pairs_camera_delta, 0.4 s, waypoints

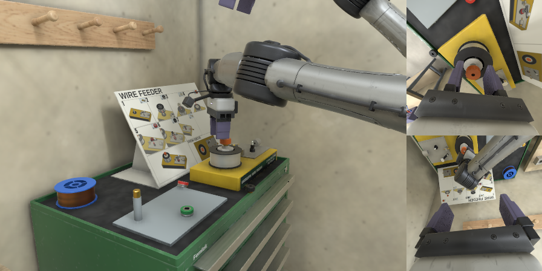R 83 -325 778, -29 87 39, -50 21 -84, 94. L 48 -8 907, -1 97 23, -27 -23 94, 42. Base. Camera 351, -1 -97 -23

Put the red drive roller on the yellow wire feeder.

R: position x=+0 y=+0 z=+0 | L: position x=-71 y=+32 z=-25 rotation rx=-1.9 ry=-37.2 rz=-3.4
